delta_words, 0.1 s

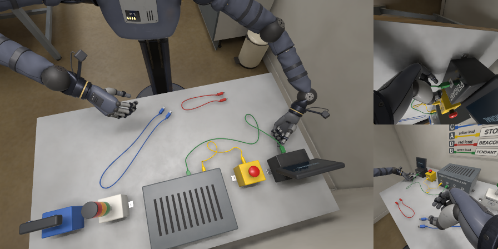R -186 593 338, 55 72 42, 61 0 -79, 26, tips 15 26 124, 21 67 125, 4 68 125, -12 68 122, -28 70 109. L 430 780 239, -53 0 -85, 0 -100 0, 9, tips 15 -29 124, 15 -65 126, 7 -42 73, -10 -40 65, -22 -39 59. Base. Camera 826, 2 92 38, 100 -2 0

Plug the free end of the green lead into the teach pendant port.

R near 1 tipaway 0 close 1t500499500i500500501m500500500l500499500 L near 1 tipaway 0 open 1t500500500i500500500m499499501r500500501l500500499 B500500500
